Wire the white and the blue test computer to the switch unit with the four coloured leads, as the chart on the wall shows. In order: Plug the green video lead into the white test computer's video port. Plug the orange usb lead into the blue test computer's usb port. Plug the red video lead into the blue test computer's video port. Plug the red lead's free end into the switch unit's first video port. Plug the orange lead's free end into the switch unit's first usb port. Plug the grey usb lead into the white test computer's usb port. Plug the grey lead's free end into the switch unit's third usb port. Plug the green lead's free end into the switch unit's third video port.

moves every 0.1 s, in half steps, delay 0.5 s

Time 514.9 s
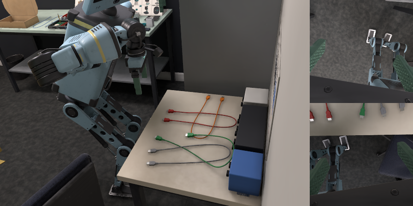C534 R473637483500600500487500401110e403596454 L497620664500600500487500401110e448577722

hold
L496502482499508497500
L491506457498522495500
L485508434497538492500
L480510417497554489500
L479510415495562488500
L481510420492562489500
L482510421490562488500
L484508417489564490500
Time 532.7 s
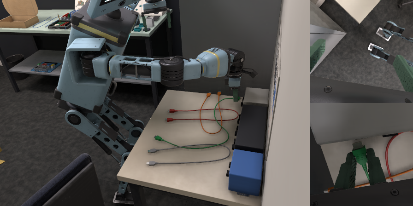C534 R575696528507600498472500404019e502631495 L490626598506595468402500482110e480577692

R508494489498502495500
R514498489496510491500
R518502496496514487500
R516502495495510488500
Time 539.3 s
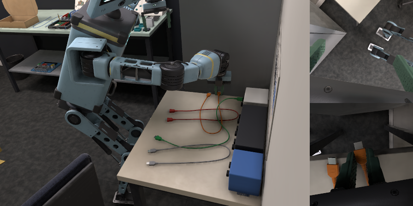C534 R559703555503599514597500477017e502637496 L489626598506595468402500482110e480577692

R446468413499528502500
R446482404499534502500
R450490402498538504500
R456494398498540504500e436488419
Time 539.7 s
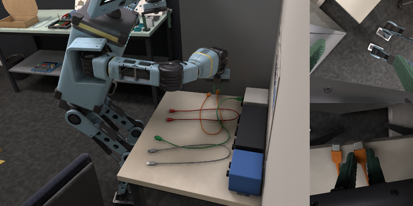C534 R556697550504599513597500475017e501634490 L490626598506595468402500482110e480577692

R462496395499542502500e436488428
R468500393497544501500e433494434
R468504393498544504500e435498444
R470500392498544504500
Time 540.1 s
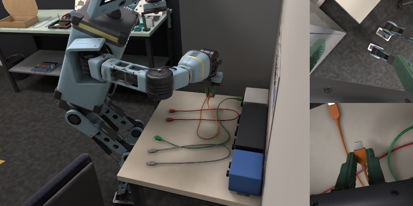C534 R544690531506599512589500455017e491629470 L490626598506595468402500482110e480577692

R471498390499546502500
R475498392499546502500
R480498391498546504500
R484500392498546504500
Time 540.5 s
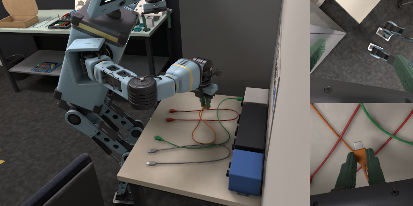C534 R536690508509599508570500429017e476628454 L490626598506595468402500482110e480577692

R486502393499546502500e450494479
R490506393499544502500e459494483
R496510390499542502500e470500489
R500512392499540502500e477504492
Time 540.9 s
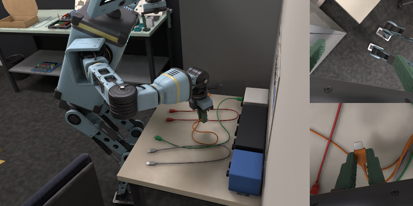C534 R530690484509599505542501409017e461627443 L490626598506595468402500482110e480577692

R504510389497538501500e488500496
R506510393497534501500
R511506396499530502500
R518506408500522500500
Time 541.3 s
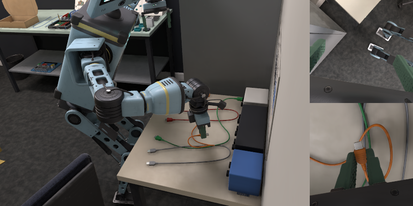C534 R527691461508600502509501400017e450627439 L490626598506595468402500482110e480577692

R525508425498512499500
R527508449
R522508471
R513504489500500500500
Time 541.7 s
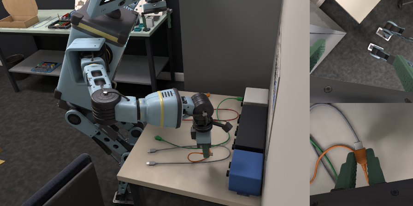C534 R528693437507600499481500402017e448627438 L490626598506595468402500482110e480577692

hold
hold
R500500500
R501500498
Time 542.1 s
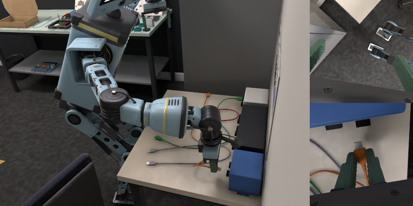C534 R533694423507600499473500404017e454629440 L490626598506595468402500482110e480577692

R506500492497500496500
R512500486496500495500
R510500485497500496500
R509500491
R504496493
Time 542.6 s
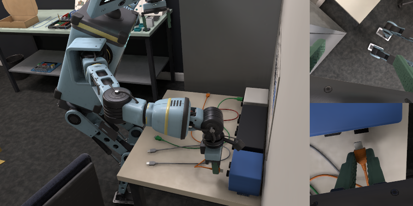C534 R534694422507600499473500404017e456629441 L490626598506595468402500482110e480577692

R501492494
R499492493
R502494492
R509500496498508495500
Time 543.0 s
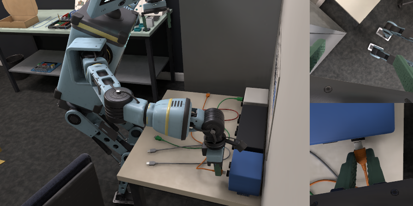C534 R536694419509600497473499404017e457629441 L490626598506595468402500482110e480577692

R517506502497512489500
R517508502497508489500
Re503494499
hold
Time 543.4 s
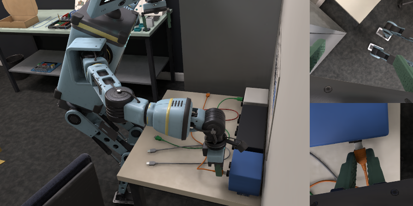C534 R536693418509600497473499404017e458629442 L490626598506595468402500482110e480577692

hold
R515504501500500496500
hold
R513504500
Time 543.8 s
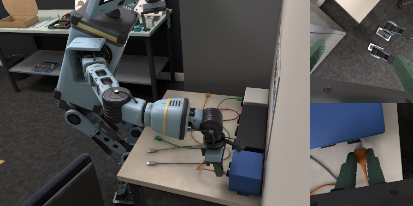C534 R536694418513599495467499406017e456630441 L489626598506595468402500482110e480577692

R504504505
R493502510499498497500
R484502514501492503500
R477500515504488509500
R486498511503490508500
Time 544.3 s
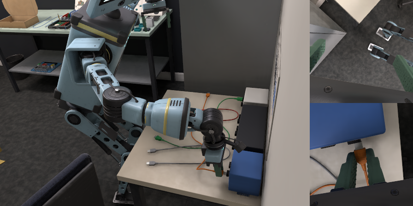C534 R536694418512599495467499406017e456628441 L489626598506595468402500482110e480577692

R495500504
hold
hold
R510504494501500498500
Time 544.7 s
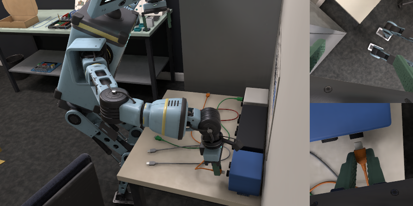C534 R534694420512599496471499404017e454628440 L490626598506595468402500482110e480577692

R522506489
R521506490501500498500
R514502494
R505496494
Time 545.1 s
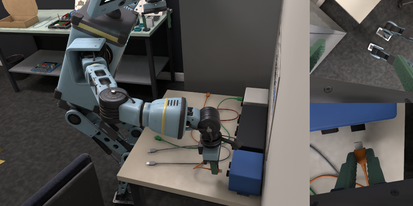C534 R533694421509600497474499404017e453628440 L490626598506595468402500482110e480577692

R503492495
R502492492
R502494492498502499500
R507498495497508494500
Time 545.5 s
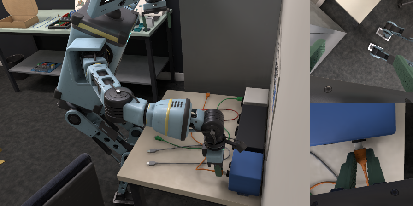C534 R536695419510599498474500404017e457629441 L490626598506595468402500482110e480577692

R513502498497514489500
R510502498498510490500
R507500499498504495500
R505500498
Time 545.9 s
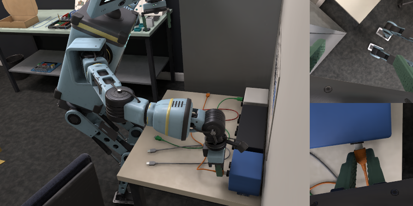C534 R537694418510599498474501403017e458629442 L490626598506595468402500482110e480577692

hold
hold
R511502497497502496500
R516502495498504495500
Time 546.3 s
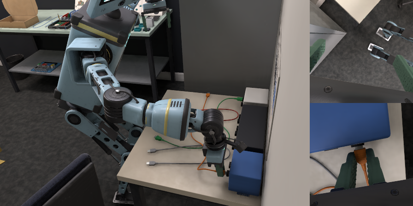C534 R538694418514599496468501405017e457629441 L489626598506595468402500482110e480577692

R522504493
R522504491
hold
hold
R508504497
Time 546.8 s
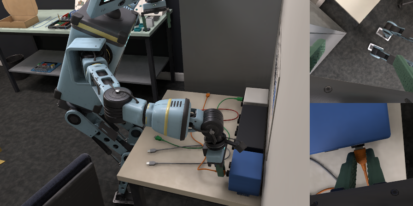C534 R538694418515599495467500406017e457629441 L489626598506595468402500482110e480577692

R503502499
R502502501
hold
hold
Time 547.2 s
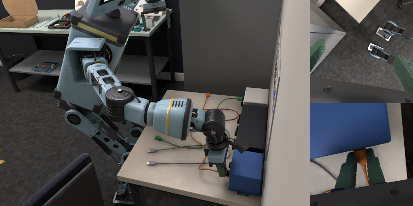C534 R539694418515599496466501406017e458630442 L489626598506595468402500482110e480577692

R503502499498500499514
R503502499498500499505
hold
hold
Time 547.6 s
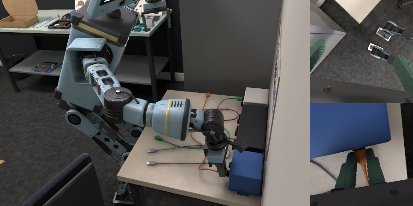C534 R539694418516599495466500406017e457629441 L490626598506595468402500482110e480577692

hold
hold
R500498500
R499484502
R495468506500498500500
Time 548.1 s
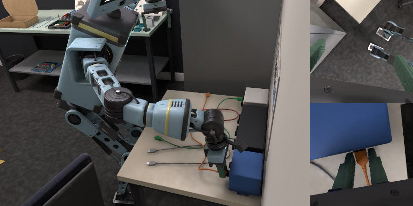C534 R539695418517598494466500406022e457630441 L490626598506595468402500482110e480577692

R482460534500492500500
R469462565502480501500
R462470586502458501500
R461482597502438501500e452486484
R465492594499428502500
R468494587501426503500
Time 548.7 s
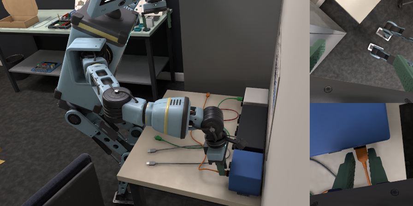C534 R539691419517598494466500406022e455628441 L490626598506595468402500482110e480577692

R472494580501426503500
R473494578502426501500
R474496572502428501500
R473498569501428503500
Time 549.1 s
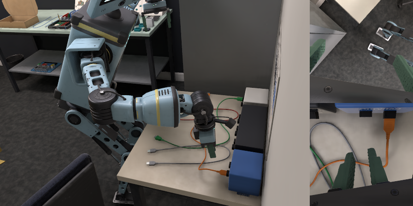C534 R532685435518598499494500400022e445626437 L490626598506595468402500482110e480577692

R473498569499428502500
R475498570500428500500
R477500569500428500500e516494504
R478502568499428502500
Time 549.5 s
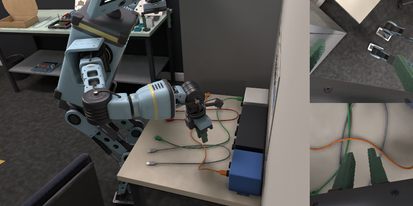C534 R525683453515599508548500412022e441625436 L490626598506595468402500482110e480577692

R478500568500428500500
R478502565500428500500
R478504565500428500500
R478508563499428502500
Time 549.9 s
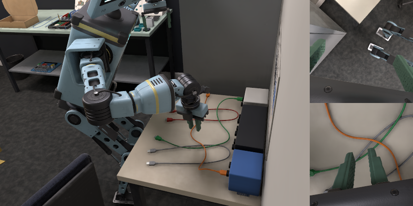C534 R520683469508599514586500450022e442626436 L490626598506595468402500482110e480577692

R475510566499428502500e539500516
R472510567500428500500e536496514
R471512568500428500500
R470514570500428500500
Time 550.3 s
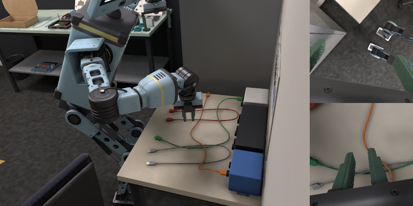C534 R515683483500599515600500502022e448626438 L490626598506595468402500482110e480577692

R472518576501430498500
R470524579500430500500
R473524574500438500500e558508539
R476522564500448500500
